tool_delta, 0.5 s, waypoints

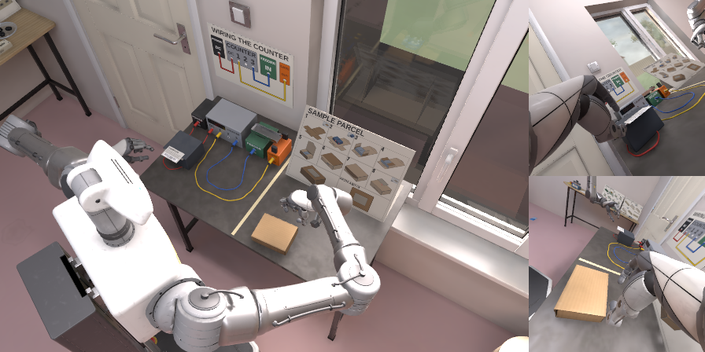R 39 1353 771, -22 98 -3, -72 -14 68, 24, tips 15 23 123, 17 79 123, 7 47 80, -11 44 71. L -511 1353 1065, 71 62 34, -56 79 -27, 17, tips 15 -27 134, 17 -74 135, 7 -47 80, -11 -43 72. Base. Camera 1463, -3 82 57, 100 4 0

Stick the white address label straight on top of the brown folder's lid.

R500500500500500500501t500500499i499500500m500500500r500499500 L500497552500500500498t501499501i500501501m500500499r500500499 B500500500
